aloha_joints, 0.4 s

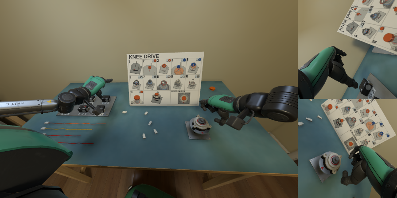R joints 112 58 -112 124 66 -42 28, 477 -96 93, 15 -3 -99, 68 73 8, 28, tips 16 17 108, 16 76 109, 6 44 74, -10 40 66, -21 39 60. L joints 54 114 -75 134 -31 -34 102, 459 436 131, 63 32 -70, -77 24 -59, 69, tips 15 12 123, 15 -101 125, 7 -43 75, -10 -40 66, -21 -39 60. Torso joints 243. Base. Head 22 36. Camera 136 34 451, 67 30 -68, 37 -93 -5
[0.945, 1.987, -1.317, 2.340, -0.545, -0.588, 1.785, 0.72, 0.015, 0.012, 0.123, 0.015, -0.101, 0.125, 0.007, -0.043, 0.075, -0.010, -0.040, 0.066, -0.021, -0.039, 0.060, 1.957, 1.012, -1.950, 2.162, 1.146, -0.733, 0.495, 0.29, 0.016, 0.017, 0.108, 0.016, 0.076, 0.109, 0.006, 0.044, 0.074, -0.010, 0.040, 0.066, -0.021, 0.039, 0.060, 0.243, 0.000, 0.000, 0.000, 0.384, 0.627]

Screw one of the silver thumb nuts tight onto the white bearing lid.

[0.944, 1.983, -1.319, 2.334, -0.547, -0.586, 1.786, 0.73, 0.015, 0.012, 0.123, 0.015, -0.105, 0.124, 0.007, -0.043, 0.075, -0.010, -0.040, 0.066, -0.021, -0.039, 0.060, 1.781, 0.970, -1.893, 1.894, 0.839, -0.555, 0.744, 0.19, 0.017, 0.022, 0.107, 0.017, 0.068, 0.108, 0.006, 0.044, 0.074, -0.010, 0.040, 0.066, -0.021, 0.039, 0.060, 0.243, 0.000, 0.000, 0.000, 0.383, 0.627]
